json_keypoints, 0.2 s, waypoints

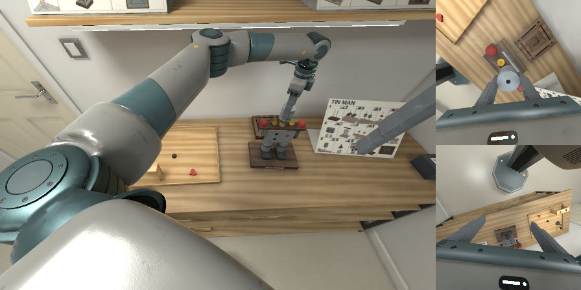R 409 -108 1360, -4 19 -98, -26 95 20, 128. L 762 143 1098, 0 0 -100, 100 7 0, 55. Base. Head 36 51. Camera 119 45 1583, 50 37 -78, 59 -81 0
{"right": {"points": [413.7, -131.2, 1477.9, 428.6, -178.0, 1345.7, 390.1, -38.0, 1374.6]}, "left": {"points": [762.5, 143.1, 1218.5, 799.6, 145.6, 1098.4, 725.0, 140.3, 1098.5]}, "base": [0.0, 0.0, 0.000], "head": [0.634, 0.888]}

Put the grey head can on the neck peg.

{"right": {"points": [414.1, -130.4, 1477.7, 429.0, -177.4, 1345.6, 390.6, -37.4, 1374.4]}, "left": {"points": [762.7, 142.5, 1216.2, 795.9, 144.2, 1096.4, 730.6, 140.2, 1096.1]}, "base": [0.0, 0.4, -0.001], "head": [0.624, 0.886]}
